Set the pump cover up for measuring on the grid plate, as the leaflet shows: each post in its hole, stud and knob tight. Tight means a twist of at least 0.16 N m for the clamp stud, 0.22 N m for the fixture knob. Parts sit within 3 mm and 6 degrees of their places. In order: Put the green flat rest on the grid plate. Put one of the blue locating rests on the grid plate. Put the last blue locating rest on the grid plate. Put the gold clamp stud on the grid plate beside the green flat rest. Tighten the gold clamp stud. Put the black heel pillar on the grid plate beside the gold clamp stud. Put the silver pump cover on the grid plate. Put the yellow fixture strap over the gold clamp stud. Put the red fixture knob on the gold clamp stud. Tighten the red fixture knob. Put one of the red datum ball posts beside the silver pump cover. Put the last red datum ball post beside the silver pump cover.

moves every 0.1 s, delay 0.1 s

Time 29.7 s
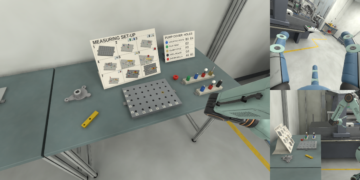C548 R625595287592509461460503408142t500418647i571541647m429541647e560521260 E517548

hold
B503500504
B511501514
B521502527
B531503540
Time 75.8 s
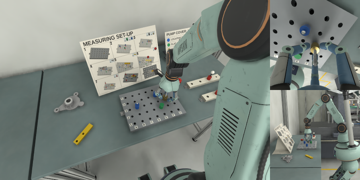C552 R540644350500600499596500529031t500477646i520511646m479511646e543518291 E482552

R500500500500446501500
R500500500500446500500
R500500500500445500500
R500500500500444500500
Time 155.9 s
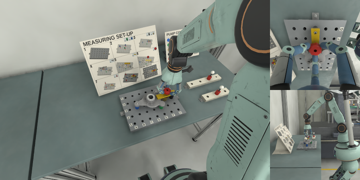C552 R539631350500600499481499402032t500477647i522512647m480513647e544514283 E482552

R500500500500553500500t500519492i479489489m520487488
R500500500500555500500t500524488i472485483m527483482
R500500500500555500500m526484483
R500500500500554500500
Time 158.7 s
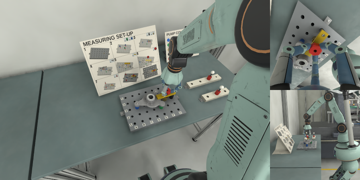C552 R539631350500600500533500406027t500479646i519511645m482512645e544514283 E482552

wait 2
Rt500512495i486493493m514492493
Rt500499500i499500500m501500500
R500499500500498500500t500498500i502501500m498501500
R500500500500493500500t500496500i503502500m497502500
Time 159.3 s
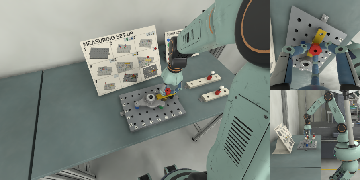C552 R539631350500600500525500403028t500478646i520511645m482512646e544514283 E482552

R500500500500475500500
R500500500500455500500
R500500500500447500500t500498500m498501500
R500500500500446500500i501501501m498500501
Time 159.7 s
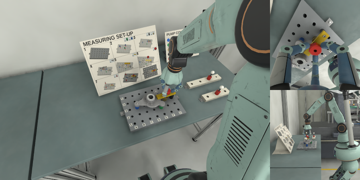C552 R539631350500600500559500419035t500475646i523513645m479514646e544514283 E482552

R500500500500445500500t500498501i501501501m497500501
R500500500500445500500
R500500500500445500500i501500500
R500500500500446500500t500499500i501500500
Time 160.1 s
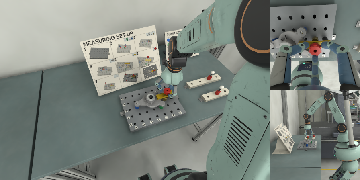C552 R539631350500600499599500489039t500472647i524514646m476514647e544514283 E482552

R500500500500446500500
R500500500500445500500
R500500500500445500500
R500500500500445500500
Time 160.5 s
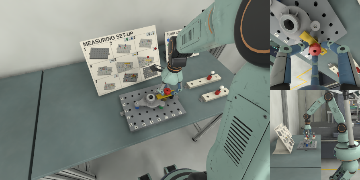C552 R539631350500600499575500567040t500472647i525514646m476514647e544514283 E482552

R500500500500445500500
R500500500500446501500
R500500500500446500500
R501500500500445500500
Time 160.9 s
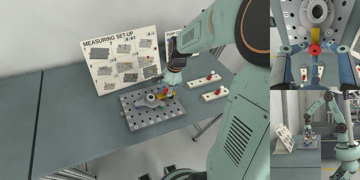C552 R539631350500600500501500600040t500471647i525514646m476514647e544514283 E482552

R500500500500445500500
R500500500500445500500
R500500500500445500500
R500500500500446500500
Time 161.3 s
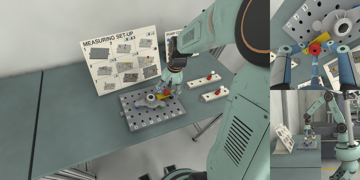C552 R539631350500600500426500567040t500471647i525514646m476514647e544514283 E482552

R500500500500446500500
R500500500500445500500
R500500500500445500500
R500500500500446500500
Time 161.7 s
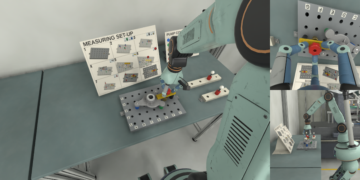C552 R539631350500600499401500490040t500471647i525514646m476514647e544514283 E482552

R500500500500446500500
R500500500501446500500
R500500500501446500500
R500500500500449500500
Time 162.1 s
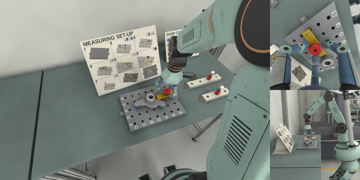C552 R539631350500600499440499420040t500471647i525514646m476514647e544514283 E482552

R500500500500468500500
R500500500500489500500
hold
hold
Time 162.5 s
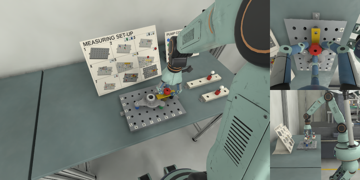C552 R539631350500600499486499401040t500471647i525514646m476514647e544514283 E482552

Rt500505500i496498500m504497500
R500500500500501500500
R500500500500502500500t500505500m505497500
R500500500500507500500t500505500i496498500m505498500
R500500500500526500500t500505500i496498500m502499500
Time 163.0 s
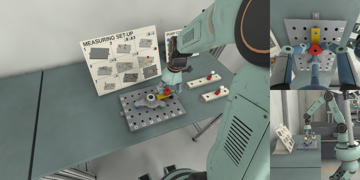C552 R539631350500600499484499401032t500476647i522512646m479511647e544514283 E482552

R500500500500545500500t500504498i495498498m506497497
R500501500500553500500t500512494i484492492m516489491
R500501500500555500500t500521489i474486484m526484483
R500500500500555500500t500523488i472485482m528482481
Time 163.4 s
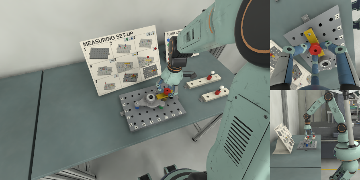C552 R539631350500600500433500426029t500478646i520511646m481511646e544514283 E482552

R500500499500555500500
R500500499500554500500m526483482
R500499500499555500500
R500499500499555500500
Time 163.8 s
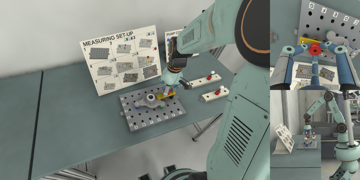C552 R540632350500600500400500500027t500479646i520510646m482511646e544514283 E482552

R500500500500555500500
R499499500500554500500
R499499500500555500500
R499500500500556500500
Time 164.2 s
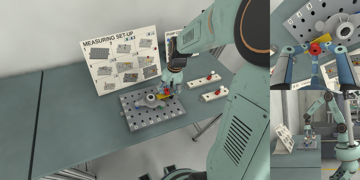C552 R540631350500600499433501574027t500479646i519510646m482510646e544514284 E482552

R499499500500555500500
R499499500500555500500
R499500500500554500500
R499500500501555500500
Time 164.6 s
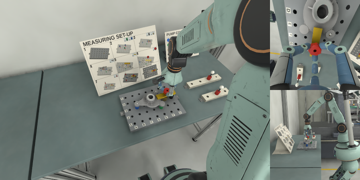C552 R540632350501600499511501599027t500479646i519510646m482510646e543514284 E482552

R500499500501556500500
R500499501500555501500
R499499501500554501500
R499499501500555500500
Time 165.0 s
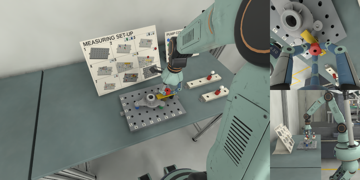C552 R540632350500600499581501559027t500479646i519511646m482510646e544514284 E482552

R500500501500555500500
R500499501500555500500
R500499501500556499500
R500500501500555499500
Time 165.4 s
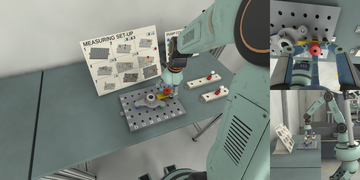C552 R540632350500600499598500480027t500479646i519511646m482510646e544514284 E482552

R500499500500555500500
R500499500500555500500
R500500500500551500500
R500499500500532500500
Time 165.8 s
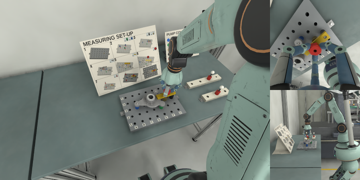C552 R539632350500600499550499414027t500479646i519511646m482511646e544514284 E482552

hold
Rt500520490i475488486m523484485
R500499500500500499500t500515493i480491490m518486489
hold
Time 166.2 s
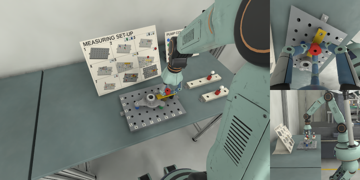C552 R539632350500600499524499403027t500479646i519511646m482510646e544514284 E482552

R500500500500500500500
Rm519487489
Rt500512495i485493493m514490493
Rt500504498i495497498m505496498
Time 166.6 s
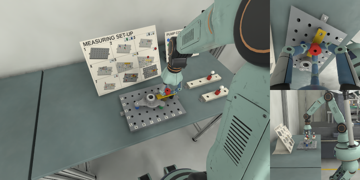C552 R539632350500600499524499403027t500479646i519511646m481510646e544514284 E482552

R500499500500499500500t500499500i501500500m499500500
R500500500500498500500t500497500i503501500m498501500
R500500500500493500500t500496500i504502500m496502500
R500500500500475500500
R500500500500456500500i501501500m497502500
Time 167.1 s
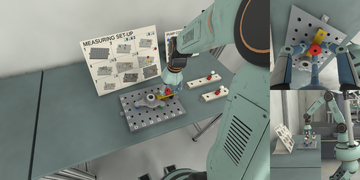C552 R539632350500600499534499406035t500475646i523513646m478512647e544514284 E482552

R500500500500447500500t500498500i501501500
R500500500500445500500
R500500500500445500500m499501500
R500500500500445500500
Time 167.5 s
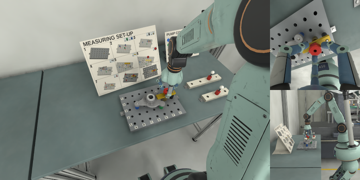C552 R539632350500600499586499450039t500472646i524514646m476513647e544514284 E482552

R500500500500445501500
R500500500500445501500
R501500500500445500500
R500500500500445500500
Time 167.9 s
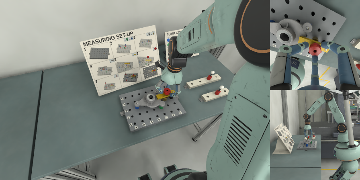C552 R539632350500600499595500530040t500472646i524514646m475514647e544514284 E482552

R500500500500445500500
R500500500500445500500
R500500500500445500500
R500500500500445500500
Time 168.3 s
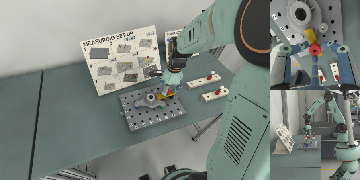C552 R540632350500600499541500591040t500472646i524514646m475514647e544514284 E482552

R500500500500445500500
R500500500500445500500
R500500500500446500500
R500500500500445500500
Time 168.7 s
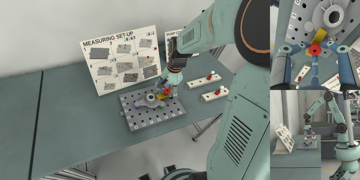C552 R539632350500600500459500591040t500472646i524514646m475514647e544514283 E482552

R500500500500445500500
R500500500500446500500
R500500500500445500500
R500500500500445500500
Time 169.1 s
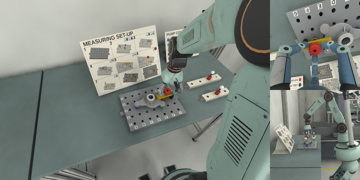C552 R539632350500600499405500531040t500472646i524514646m475514647e544514283 E482552

R500500500500445500500
R500500500500445500500
R500500500500445500500
R500500500500445500500
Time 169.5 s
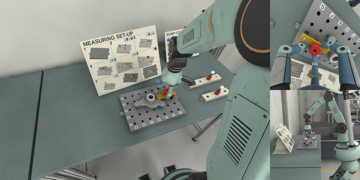C552 R539632350500600499414500450040t500472646i524514646m475514647e544514284 E482552

R500500500500446500500
R500500500501449500500
R500500500501468500500
R500500500500489500500
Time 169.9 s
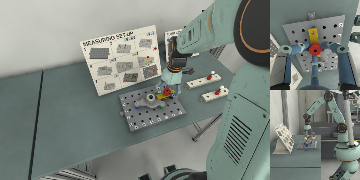C552 R539632350500600499478499403040t500472646i524514646m475514647e544514283 E482552

hold
hold
R500500500500501500500t500504500i497498500m505498500
hold
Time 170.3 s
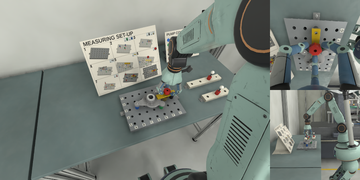C552 R539632350500600499487499401040t500472646i524514646m475514647e544514284 E482552

R500500500500502500500t500504500i497498500m505498500
R500500500500507500500t500504500i497498500m505497500
R500500500500526500500t500504501i496498501m505497500
R500500500500545500500t500499500i499500500m501499499
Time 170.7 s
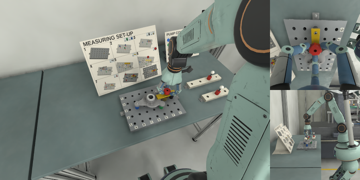C552 R539632350500600499482499402032t500476646i522512646m480512647e544514284 E482552

R500500500500553500500t500508496i489494495m511492494
R500501500500555500500t500517491i478488487m521486486
R500500500500556500500t500523488i472485482m528482481
R500499500500556500500
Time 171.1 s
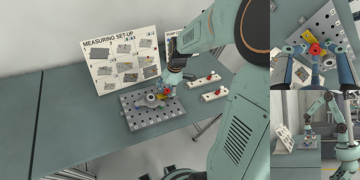C552 R539632350500600500414500449027t500478646i520510646m482511646e544514283 E482552

R500499500500555500500m526483482
R500499500500555500500
R500499500500555500500
R500499500500555500500
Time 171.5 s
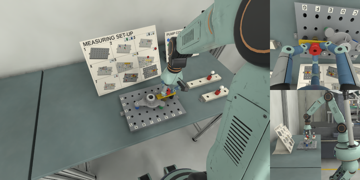C552 R539632350500600500402500520027t500478646i520510646m483511646e544514284 E482552

R500499500500555501500
R500499500500555501500
R500499500500555500500
R499499500500555500500
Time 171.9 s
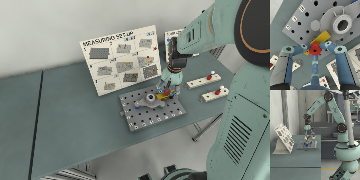C552 R540632350500600500459500591027t500478646i520510646m483511646e544514284 E482552

R499499500500555500500i473487483m525482483
R499499500500555500500
R499499500500555500500
R500499500500555500500
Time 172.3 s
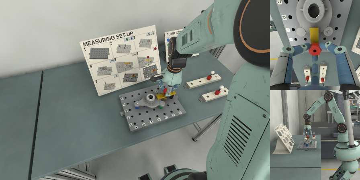C552 R539632350500600499530500595027t500478646i519510645m482511646e543514284 E482552

R500499500500555500500
R500499500500555500500
R500499500500555500500
R499499500501555500500
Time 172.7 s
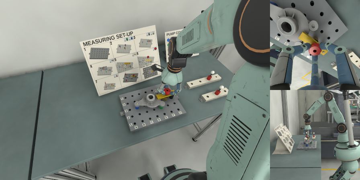C552 R540632350500600499591500541027t500478646i519511645m482510646e544514284 E482552

R499499500501555500500
R500499500500555500500
R500499501500556500500
R500499500500555500500
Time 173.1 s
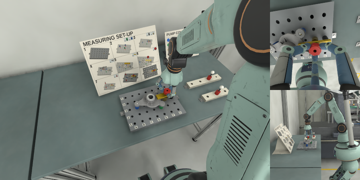C552 R540632350500600499591500460027t500478646i519511645m482510646e544514284 E482552

R500499500500555500500
R500499500500551500500
R500499500500532500500
hold
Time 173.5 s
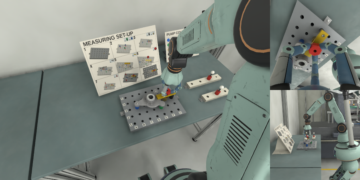C552 R540632350500600499533499406027t500478646i519511645m482511646e544514284 E482552

Rt500519491i477487486m524485485
Rt500515493i483489490m519487489
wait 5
Rt500508497i491495496m510493495
Rt500501500i499500500m501500500
R500499500500498500500t500498500i502501500m498501500
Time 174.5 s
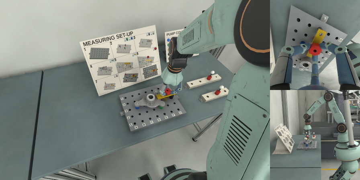C552 R540632350500600499524499403028t500478646i519511646m481511646e544514284 E482552

R500499500500493500500t500496500i503502500m497502500
R500499500500475500500
R500500500500456500500i502501500
R500500500500447500500m497501500
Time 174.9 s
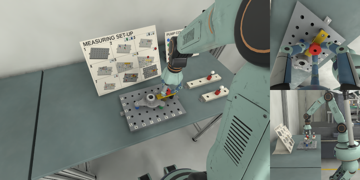C552 R540632350500600499549500413035t500474646i522513646m478513647e544514284 E482552

R500500500500445500500t500499500i502501500
R500500500500445500500t500498500m498501500
R500500500500445500500
R500500500501446500500
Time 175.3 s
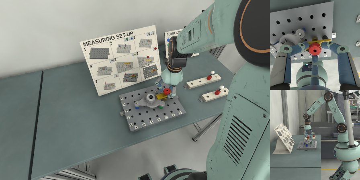C552 R540632350500600499598500478039t500472646i524514646m476514647e544514284 E482552

R500500500500445500500
R500500500500445500500
R500500500500445500500
R501500500500445500500
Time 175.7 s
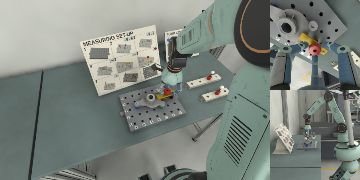C552 R540632350500600500581500558040t500472646i524514646m476514647e544514283 E482552

R500500500500445500500
R500500500500445500500
R500500500500445500500
R500500500500445500500
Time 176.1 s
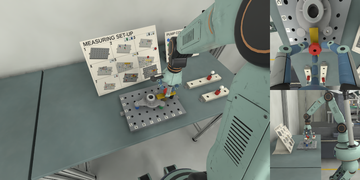C552 R540632350500600500511500599040t500472646i524514646m476514647e544514283 E482552

R500500500500446500500
R500500500500445500500
R500500500500445500500
R500500500500446500500
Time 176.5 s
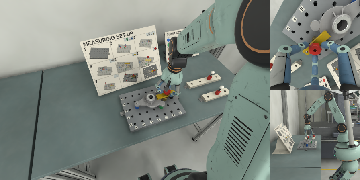C552 R540632350500600500426500568040t500472646i524514646m476514647e544514283 E482552

R500500500500445500500
R500500500500445500500
R500500500500446500500
R500500500500445499500
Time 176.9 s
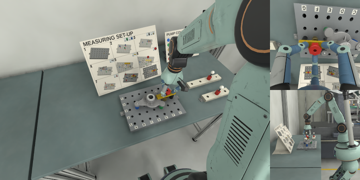C552 R540632350500600499400500502040t500472646i524514646m476514647e544514283 E482552

R500500500500445500500
R500500500500445500500
R500500500500446500500
R500500500500446500500
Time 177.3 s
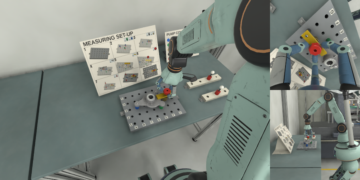C552 R540632350500600499432499427040t500472646i524514646m476514647e544514284 E482552

R500500500501449500500
R500500500501468500500
R500500500500489500500
hold
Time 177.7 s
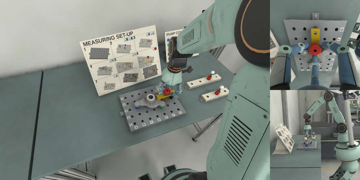C552 R540632350500600500485500401040t500472646i524514646m476514647e544514283 E482552

hold
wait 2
R500501499
hold
hold
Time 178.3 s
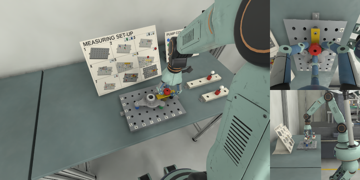C552 R540632350500600499485499401040t500472646i524514646m476514647e544514284 E482552

hold
Rt500504500i497498500m504498500
R500500500500501500500
R500500500500502500500m504498500
R500500500500507500500t500504501i497498501m504497500
R500500500500525500500i497498501m504497500
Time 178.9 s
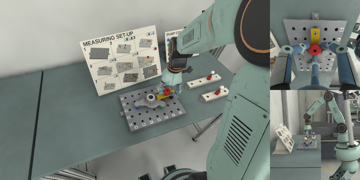C552 R540632350500600499484499401033t500475646i522512646m479512647e544514284 E482552

R500500500500544500500t500499500i496498500m500499500
R500500500500552500500t500502499i498499499m502499499
R500500500500554500500t500513495i486493493m514491493
R500500501500554500500t500523489i475487484m527484483
